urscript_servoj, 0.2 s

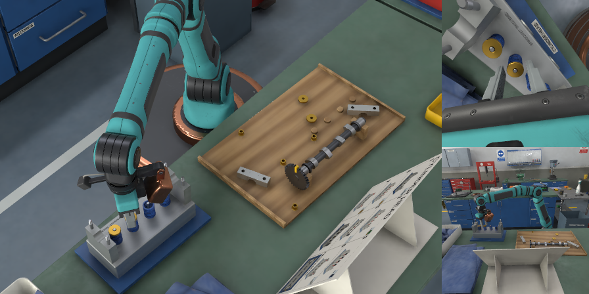R joints 76 19 75 0 86 -117, 245 -767 120, 0 0 -100, -65 76 0, 36. Camera 888 -1549 1533, -29 57 -77, 90 43 -2
servoj([1.3349, 0.3295, 1.3057, -0.0011, 1.5025, -2.0370])
rq_move(171)

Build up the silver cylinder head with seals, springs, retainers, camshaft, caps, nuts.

servoj([1.3337, 0.3291, 1.2814, -0.0013, 1.5276, -2.0358])
